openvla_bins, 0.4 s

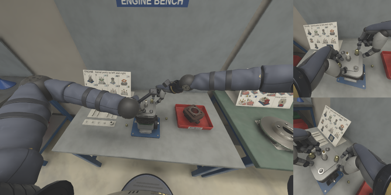R 53 15 593, -37 76 53, -43 -65 63, 14, tips 15 27 125, 15 68 125, 7 44 74, -10 40 66, -21 40 59. L -22 59 548, 37 51 78, 44 64 -63, 13, tips 15 -27 124, 15 -67 125, 6 -43 74, -10 -40 65, -21 -39 59. Base. Head 5 46. Camera 703, 0 -70 -72

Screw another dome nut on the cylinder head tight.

99 127 130 128 128 128 33 128 128 128 128 128 128 128 127 128 128 128 128 128 128 128 100 127 129 128 128 128 34 128 128 128 128 128 128 128 128 128 128 128 129 128 128 128 128 128 127 128 128
